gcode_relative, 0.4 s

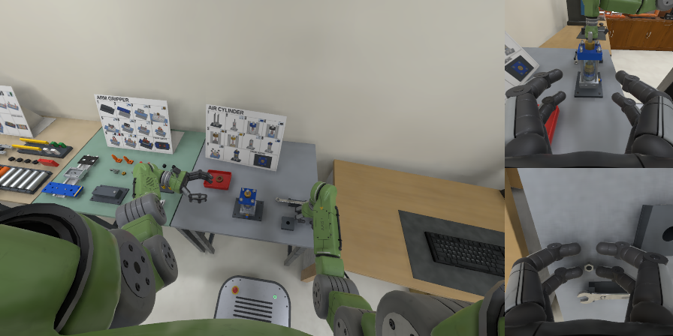R 450 -197 4, 0 0 -100, 0 100 0, 18, tips 19 -17 131, 18 17 131, -18 17 130, -18 -17 130. L 461 258 160, 0 -97 -26, -100 0 0, 72, tips 18 44 147, 18 -44 147, -18 -43 147, -18 44 146. Base. Camera 106 12 843, 58 8 -81, 14 -99 0

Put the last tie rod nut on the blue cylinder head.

T1 G91 G1 X0.5 Y-0.2 Z-1.9 A0.0 B0.0 C0.0 S12.0
T1 M100 (thumb) 0.0 4.6 -0.1
T1 M100 (index) 0.0 -4.5 0.1
T1 M100 (middle) 0.0 -4.7 0.0
T1 M100 (ring) 0.0 5.1 0.1
T2 G91 G1 X0.0 Y0.0 Z0.0 A0.0 B0.0 C0.0 S71.9
